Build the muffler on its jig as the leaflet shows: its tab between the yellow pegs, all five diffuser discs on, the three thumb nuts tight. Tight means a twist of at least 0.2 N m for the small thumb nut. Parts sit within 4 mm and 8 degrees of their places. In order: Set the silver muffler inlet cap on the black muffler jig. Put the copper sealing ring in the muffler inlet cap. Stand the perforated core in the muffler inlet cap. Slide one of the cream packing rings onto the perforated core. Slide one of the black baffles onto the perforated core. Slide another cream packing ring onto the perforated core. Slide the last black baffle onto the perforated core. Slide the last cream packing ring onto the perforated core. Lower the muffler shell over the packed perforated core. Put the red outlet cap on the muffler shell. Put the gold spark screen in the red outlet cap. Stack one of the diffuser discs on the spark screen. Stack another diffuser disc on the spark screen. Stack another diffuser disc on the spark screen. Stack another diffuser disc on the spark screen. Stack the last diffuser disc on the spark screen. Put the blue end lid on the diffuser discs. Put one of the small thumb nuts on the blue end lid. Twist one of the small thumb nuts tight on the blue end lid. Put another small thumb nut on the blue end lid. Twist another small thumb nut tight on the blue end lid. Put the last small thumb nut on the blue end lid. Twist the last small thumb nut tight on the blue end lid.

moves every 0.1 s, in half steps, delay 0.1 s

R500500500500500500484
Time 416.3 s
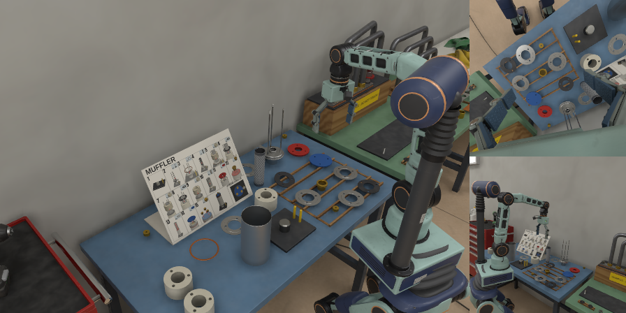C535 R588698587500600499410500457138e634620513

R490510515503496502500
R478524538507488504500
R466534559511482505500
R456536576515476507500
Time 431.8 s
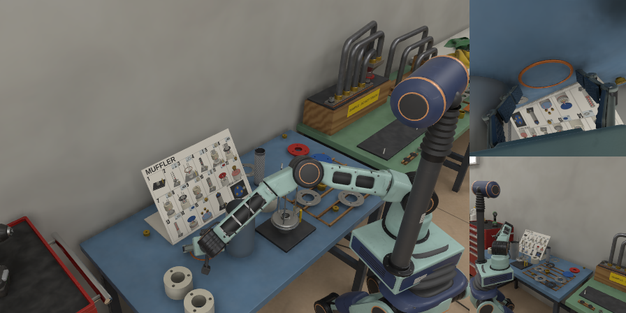C535 R470784523486573566402501478116e550689507

hold
R498508499499500502490
R498508499499500502490
R498508499499498502490
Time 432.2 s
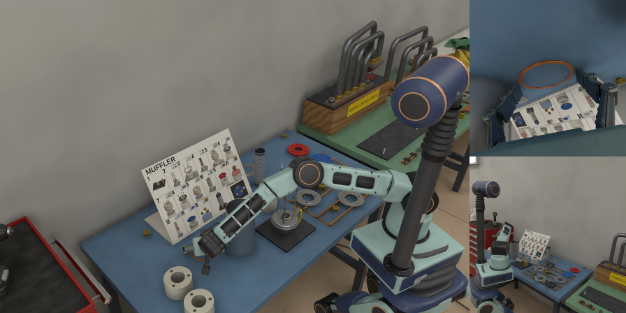C535 R470784523486573567402501478113e550689507

hold
R497512501499500502496
hold
hold
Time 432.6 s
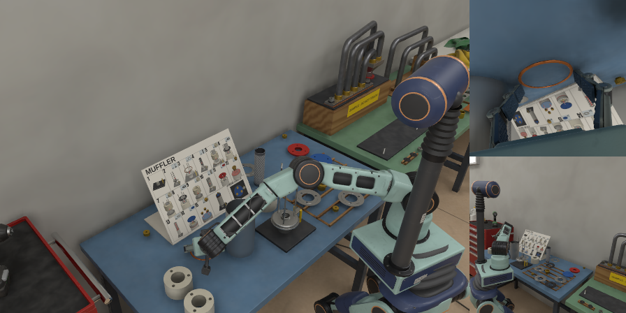C535 R470783523486573567402501478107e550689507

hold
Re498510518
Re498518532
Re496524536
Re498526537
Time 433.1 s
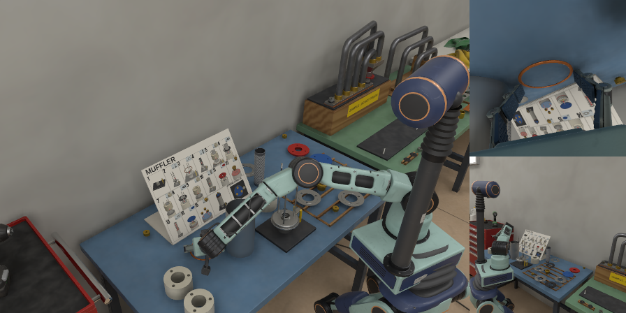C535 R470783523485573567402501478107e550691510

Re499528538
R500512500497500501500e499532538
R500494500e502514530
R502462501e506482523
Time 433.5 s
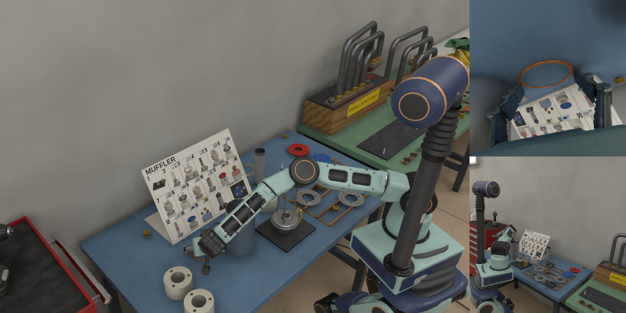C535 R470784522485573567403501478107e549697516

R504422505e511452516
R511398505500502500500e515438514
R516392505500504500500e519436515
R523390508501506498500e523436512
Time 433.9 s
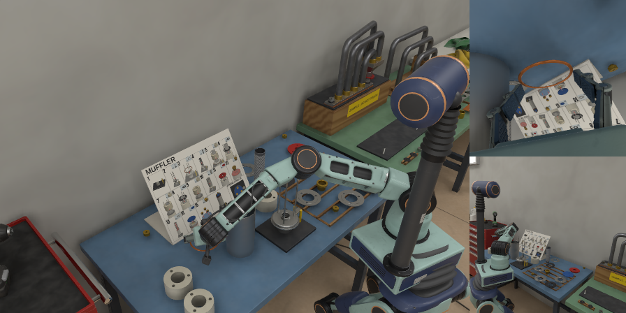C535 R471770523485574566403500478107e552688521

R532394509501506498500e526436515
R538396511501506498500e530434517
R543400514501506498500e534434517
R550404515501506498500e539434521
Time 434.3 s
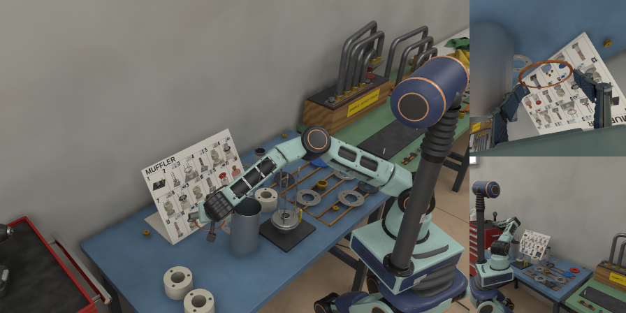C535 R477746525487574566402500481107e558673525

R557410518501508498500e545438522
R565412518501508498500e551436524
R570418521501506498500e556438524
R574424522501506498500e563438524
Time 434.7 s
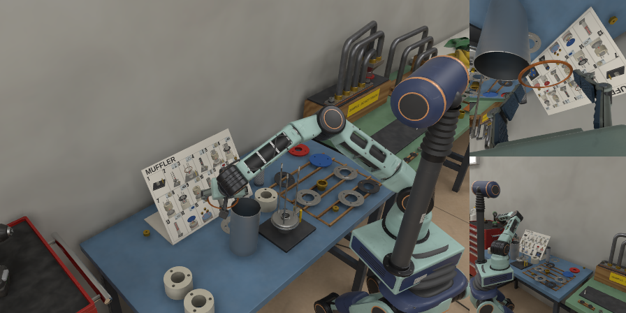C535 R489726528489573567401500485107e568658530

R579434525501508498500e567440522
R584438525501508498500e574440522
R590444527e582442517
R592450526499506497500e590444513
